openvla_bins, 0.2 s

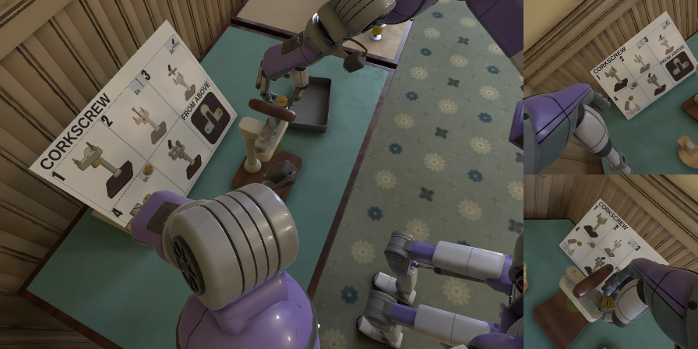R 40 -147 600, 3 47 88, -99 -9 8, 18, tips 16 30 124, 25 64 125, 6 63 125, -10 41 57. L -97 84 419, 3 47 88, 88 41 -25, 96, tips 15 12 123, 21 -106 124, 4 -106 125, -13 -107 122. Camera 702, -3 -47 -88

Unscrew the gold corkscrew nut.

128 128 128 128 128 128 9 127 126 129 128 129 129 128 129 129 128 128 128 128 128 128 128 128 128 255 128 128 128 128 128 128 128 128 128 128 128 128
